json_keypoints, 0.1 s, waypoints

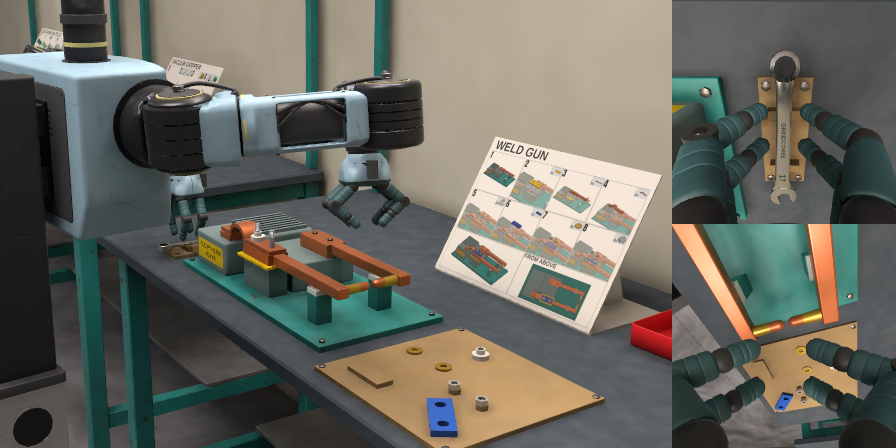R 474 -138 164, -6 -15 -99, 92 -39 0, 32, tips 19 -24 109, 19 24 109, -19 24 109, -19 -24 109. L 448 426 40, 0 0 -100, 11 99 0, 27, tips 19 22 131, 19 -22 131, -19 -22 131, -19 22 131. Base. Camera -527 -1288 611, 61 75 -27, 78 -63 1
{"right": {"points": [481.4, -120.3, 282.4, 449.8, -127.9, 164.0, 497.5, -148.2, 163.9], "thumb": [18.6, -24.4, 108.6], "index": [18.6, 23.7, 108.9], "middle": [-18.6, 23.8, 108.9], "ring": [-18.6, -23.7, 108.7]}, "left": {"points": [448.8, 426.2, 160.4, 451.0, 449.3, 40.3, 445.8, 402.5, 40.4], "thumb": [18.8, 21.5, 131.0], "index": [18.6, -21.8, 130.9], "middle": [-18.6, -21.7, 131.0], "ring": [-18.6, 21.6, 130.8]}, "base": [0.0, 0.0, 0.000]}

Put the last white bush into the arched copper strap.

{"right": {"points": [498.4, -198.5, 283.0, 465.5, -203.7, 164.8, 510.7, -228.7, 164.6], "thumb": [18.6, -24.3, 108.4], "index": [18.6, 23.4, 109.0], "middle": [-18.6, 23.1, 108.7], "ring": [-18.6, -23.1, 108.4]}, "left": {"points": [448.0, 426.5, 160.2, 451.2, 449.9, 40.2, 445.4, 402.8, 40.3], "thumb": [18.8, 21.8, 131.1], "index": [18.6, -22.5, 131.4], "middle": [-18.6, -22.3, 131.4], "ring": [-18.6, 22.2, 131.6]}, "base": [0.1, -0.2, 0.000]}
